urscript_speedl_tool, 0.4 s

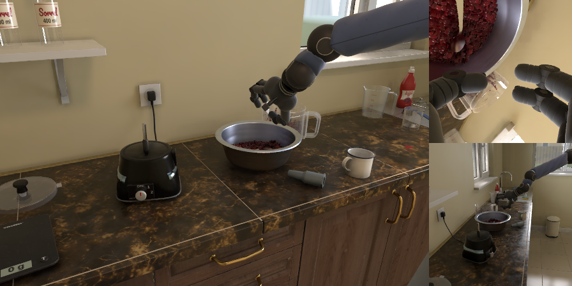R 170 341 1080, -20 61 77, -63 -68 37, 30, tips 0 -27 158, 15 26 160, -15 26 160. Camera 1471, 0 39 92, 100 0 0

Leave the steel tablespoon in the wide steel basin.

speedl(in_tool([-0.002, 0.003, 0.000, 0.00, 0.00, 0.00]), a=5)
rq_move(204)
set_thumb([0.000, 0.000, 0.000])
set_index([0.000, 0.000, 0.000])
set_middle([0.000, 0.000, 0.000])
